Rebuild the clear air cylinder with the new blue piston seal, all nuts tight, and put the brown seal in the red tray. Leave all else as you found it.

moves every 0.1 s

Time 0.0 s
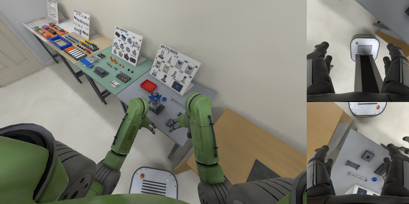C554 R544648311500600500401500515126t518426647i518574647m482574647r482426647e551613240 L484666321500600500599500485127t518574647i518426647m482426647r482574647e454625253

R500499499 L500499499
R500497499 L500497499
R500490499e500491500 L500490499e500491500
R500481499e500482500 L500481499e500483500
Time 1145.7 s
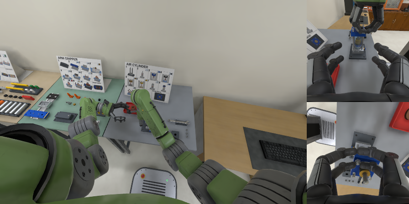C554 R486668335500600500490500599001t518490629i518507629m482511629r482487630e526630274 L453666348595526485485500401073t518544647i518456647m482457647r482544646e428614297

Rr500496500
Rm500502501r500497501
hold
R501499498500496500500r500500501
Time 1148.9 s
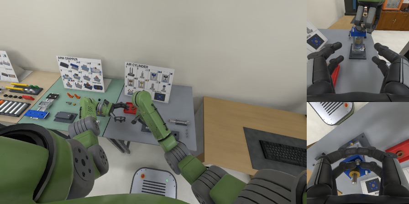C554 R487668333500600500428500569000t518493630i518505630m482511630r482488631e528630272 L453666348595526485485500401073t518544647i518456647m482457647r482544646e428614297

R496500505500549500500i500490494m500488494r500512494
R497500506500549501500t500507496i500489494m500488493r500513493
R498500505500538501500i500489493m500487493r500514493
R499500502500519501500t500508495i500488492m500486492r500515492
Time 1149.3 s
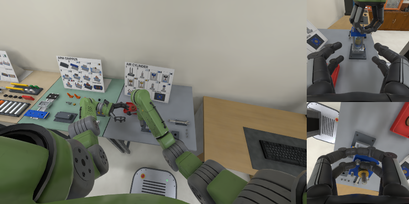C554 R486668335500600500484500599000t518493630i518504630m482511630r482487631e526630274 L453666348595526485485500401073t518544647i518456647m482457647r482544646e428614297

Rr500516492
R500500499500500500500t500509494i500487491m500485491r500516490
Ri500486491m500484490r500517490
Rt500510494i500485490r500518489
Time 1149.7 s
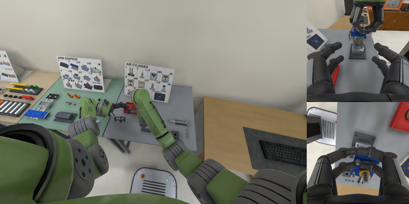C554 R486668335500600500489500599000t518494630i518504630m482511630r482487631e526630275 L453666348595526485485500401073t518544647i518456647m482457647r482544646e427614297

Rt500510493m500483489r500519489
Rt500508494i500487491m500485490r500517490
Rt500501498i500496496m500492495r500509495
Rt500494500i500507500m500501499r500500499
Rt500491501i500511501m500504500r500497500
Rm500505500r500496500
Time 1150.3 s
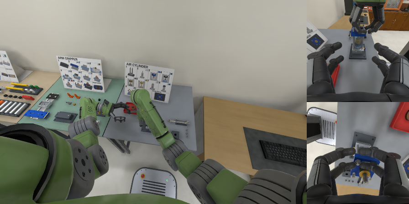C554 R486668335500600500489500599004t518489630i518509629m482512630r482487630e526630274 L453666348595526485485500401073t518544647i518456647m482457647r482544646e428614297

hold
hold
Rr500500501
R502499497500490500500i500501500r500501500
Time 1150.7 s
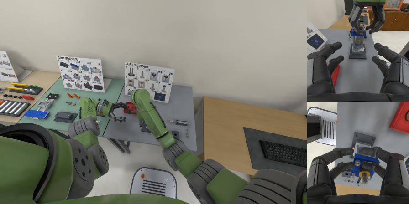C554 R486668335500600500488500599015t518484630i518515630m482516630r482484631e526630274 L454666348595526485485500401073t518544647i518456647m482457647r482544646e428614297

R502499494500471500500m500499500
R503499493500457500500
R505499492500452500500
R506499493500451500500
